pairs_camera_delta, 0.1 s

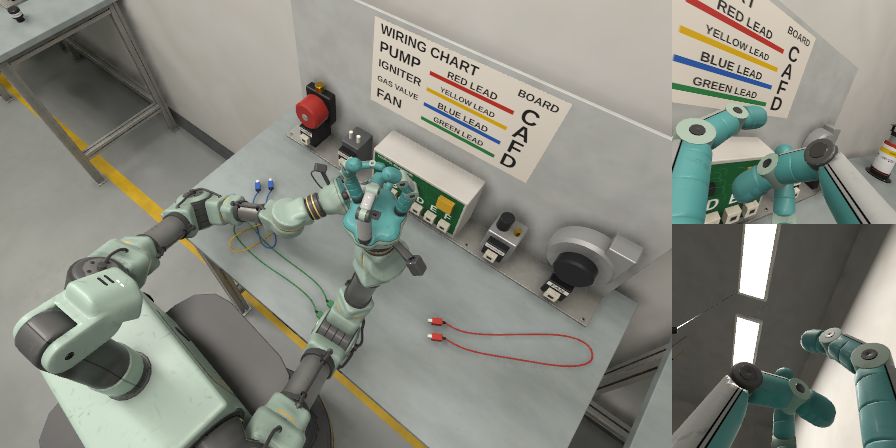R 40 -53 509, -17 -44 -88, 39 -85 35, 36, tips 0 28 102, 21 12 147, -21 12 147. L 105 -103 924, 91 -38 -16, -9 19 -98, 36, tips 0 -29 102, 22 -12 147, -22 -12 147. Base. Camera 1896, -3 -52 -85

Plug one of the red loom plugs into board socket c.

R: position x=+14 y=-10 z=+31 rotation rx=-13.8 ry=-11.3 rz=-0.8 grip=-1 thumb thumb_x=+0 thumb_y=+0 thumb_z=-1 index index_x=+0 index_y=+0 index_z=+0 middle middle_x=+0 middle_y=+0 middle_z=+0 | L: position x=+47 y=+64 z=+46 rotation rx=-15.7 ry=-11.1 rz=+7.4 grip=-1 thumb thumb_x=+0 thumb_y=+0 thumb_z=-1 index index_x=+0 index_y=+0 index_z=+0 middle middle_x=+0 middle_y=+0 middle_z=+0 | base forward=+0 left=+0 turn_left=+0.0
